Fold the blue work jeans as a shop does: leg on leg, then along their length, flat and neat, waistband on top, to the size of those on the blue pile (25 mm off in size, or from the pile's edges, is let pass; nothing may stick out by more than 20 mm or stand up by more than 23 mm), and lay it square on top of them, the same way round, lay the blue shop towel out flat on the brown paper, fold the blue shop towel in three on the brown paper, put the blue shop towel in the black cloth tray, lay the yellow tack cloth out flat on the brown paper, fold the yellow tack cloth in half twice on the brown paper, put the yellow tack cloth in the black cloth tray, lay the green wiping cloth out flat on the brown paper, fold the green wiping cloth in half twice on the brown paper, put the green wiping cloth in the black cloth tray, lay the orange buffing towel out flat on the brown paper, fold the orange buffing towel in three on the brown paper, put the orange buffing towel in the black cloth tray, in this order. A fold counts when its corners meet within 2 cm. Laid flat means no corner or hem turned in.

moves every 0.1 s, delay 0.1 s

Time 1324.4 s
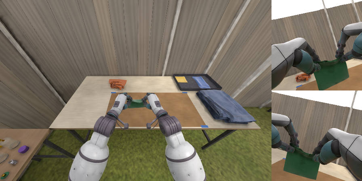C542 R514624362461565565500429571000t520546654i530563655m506566653e574663216 L487624362539565565500571429000t521452653i531433655m506431654e422663218 E500542

B507472500
B507471500
B507470500
B508468500
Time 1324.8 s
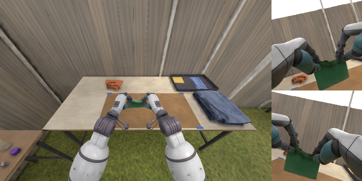C542 R514624362461565565500429571000t520546654i530563655m506566653e574663216 L487624362539565565500571429000t521452653i531433655m506431654e422663218 E500542

B508467500
B508466500
B509465500
B509464500
